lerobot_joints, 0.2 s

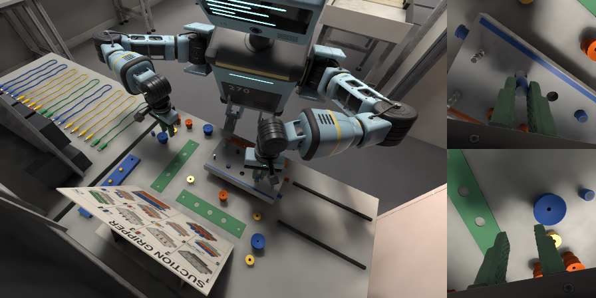R joints 136 62 -100 129 98 -89 86, 396 -264 95, 0 -1 -100, -33 -94 1, 30. L joints 136 31 -99 103 -77 86 -99, 489 117 118, 0 0 -100, 17 -98 0, 14. Torso joints 379. Base. Camera 841 85 729, -56 -15 -82, -30 95 3
{"right_j1.pos": 135.6, "right_j2.pos": 61.9, "right_j3.pos": -100.5, "right_j4.pos": 129.3, "right_j5.pos": 98.2, "right_j6.pos": -88.7, "right_j7.pos": 85.7, "right_grip.pos": 28, "left_j1.pos": 135.5, "left_j2.pos": 30.9, "left_j3.pos": -99.5, "left_j4.pos": 103.1, "left_j5.pos": -76.5, "left_j6.pos": 86.0, "left_j7.pos": -99.4, "left_grip.pos": 13, "t1.pos": 379.4, "forward.pos": 0.0, "left.pos": 0.0, "turn_left.pos": 0.0}

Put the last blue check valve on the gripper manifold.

{"right_j1.pos": 136.4, "right_j2.pos": 71.5, "right_j3.pos": -102.6, "right_j4.pos": 130.8, "right_j5.pos": 96.1, "right_j6.pos": -89.8, "right_j7.pos": 77.9, "right_grip.pos": 28, "left_j1.pos": 135.7, "left_j2.pos": 30.8, "left_j3.pos": -99.4, "left_j4.pos": 103.1, "left_j5.pos": -76.4, "left_j6.pos": 86.2, "left_j7.pos": -99.3, "left_grip.pos": 7, "t1.pos": 378.3, "forward.pos": 0.0, "left.pos": 0.1, "turn_left.pos": 0.0}
